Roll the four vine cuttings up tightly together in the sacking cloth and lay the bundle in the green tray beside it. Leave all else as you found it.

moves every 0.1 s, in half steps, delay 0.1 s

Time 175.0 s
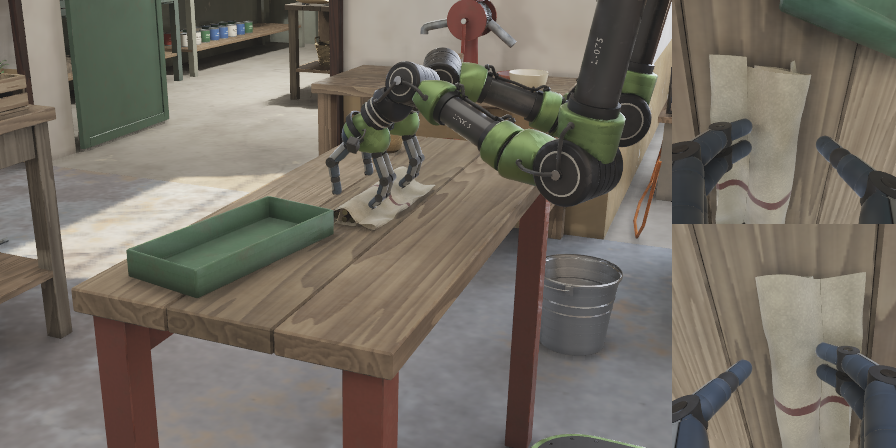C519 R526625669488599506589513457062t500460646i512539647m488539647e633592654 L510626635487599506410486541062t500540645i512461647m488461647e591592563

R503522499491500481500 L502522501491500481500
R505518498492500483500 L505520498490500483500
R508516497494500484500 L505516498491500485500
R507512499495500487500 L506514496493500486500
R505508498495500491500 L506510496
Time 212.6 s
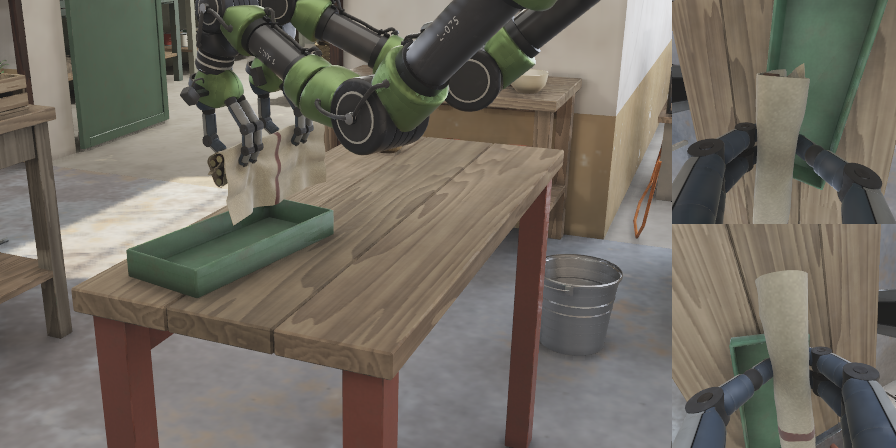C519 R481594621529594482580466451012t500486644i512515646m488515646e557564598 L461596589529594482420534549014t500514644i512483646m488483646e518565532

B499510498
B499510498
B499509498
B499508499
B499507499
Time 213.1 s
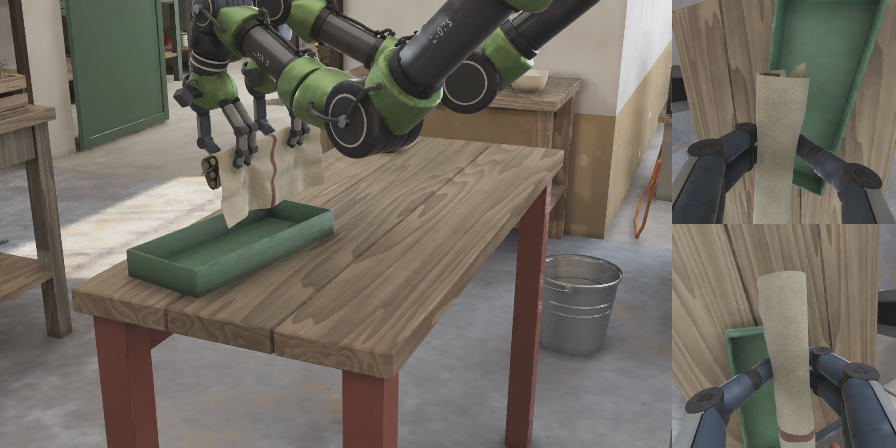C519 R480595618529594482579466450012t500486644i512515646m488515646e556564594 L460596586529594482420534549014t500514644i512483646m488483646e515565528

B500506499
B500506499
B500505499
B499503499
B500502499
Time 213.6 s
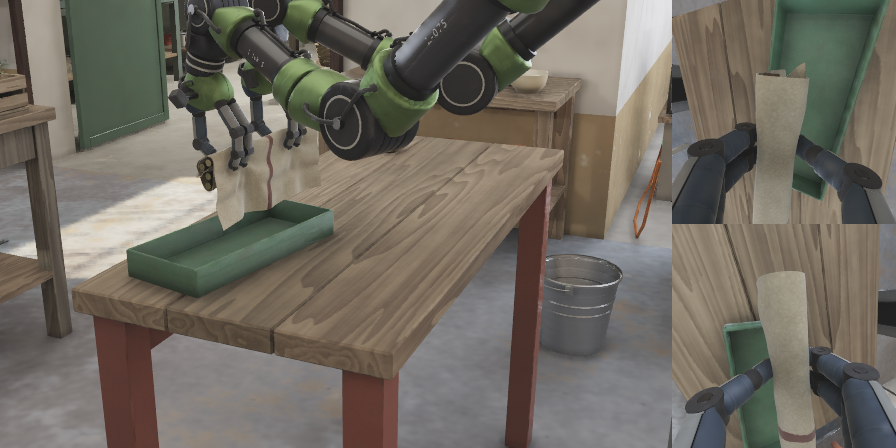C519 R479595616529594482579466450012t500486644i512515646m488515646e555564592 L459596584529594482420534550014t500514644i512483646m488483646e514565526

hold
hold
B499501500
B499503500
B500504499
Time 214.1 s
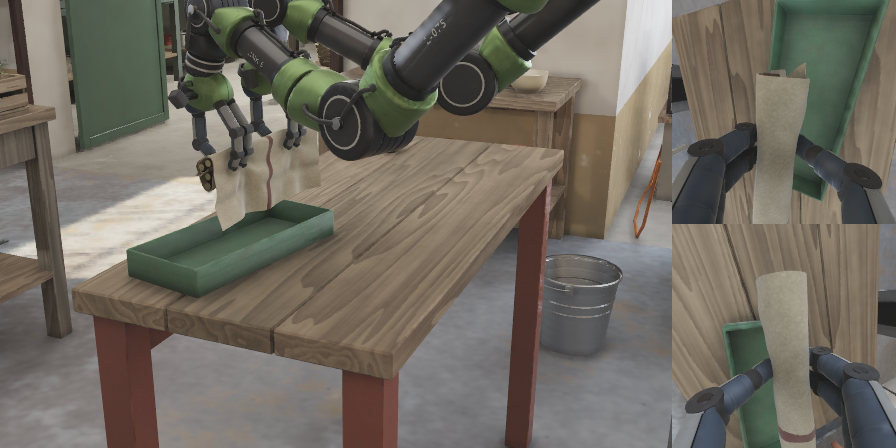C519 R479595615529594481579466450012t500486644i512515646m488515646e555564591 L459596583529594482420534550014t500514644i512483646m488483646e514565525

B500505499
B499506499
B499507499
B500508498
B500509498
